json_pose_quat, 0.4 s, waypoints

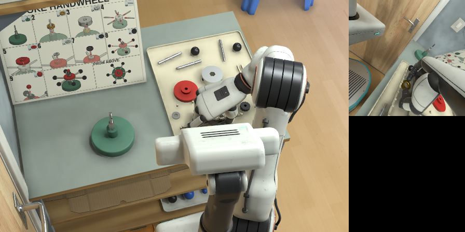R 440 -61 903, 0 9 -100, 0 100 9, 14, tips 24 41 154, 25 91 156, 9 62 99, -14 57 89, -30 56 80. Base. Camera -352 344 2333, 51 -19 -84, -30 -95 3
{"arm": {"position": [0.440, -0.061, 0.903], "rotation": [0.001, 0.001, 0.999, 0.044], "gripper": 0.014, "thumb": [0.024, 0.041, 0.154], "index": [0.025, 0.091, 0.156], "middle": [0.009, 0.062, 0.099], "ring": [-0.014, 0.057, 0.089], "little": [-0.030, 0.056, 0.080]}, "base": [0.000, 0.000, 0.000]}

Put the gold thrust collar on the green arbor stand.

{"arm": {"position": [0.440, -0.062, 0.908], "rotation": [0.002, 0.001, 0.999, 0.039], "gripper": 0.010, "thumb": [0.025, 0.044, 0.153], "index": [0.025, 0.088, 0.155], "middle": [0.009, 0.062, 0.093], "ring": [-0.014, 0.058, 0.083], "little": [-0.030, 0.058, 0.075]}}
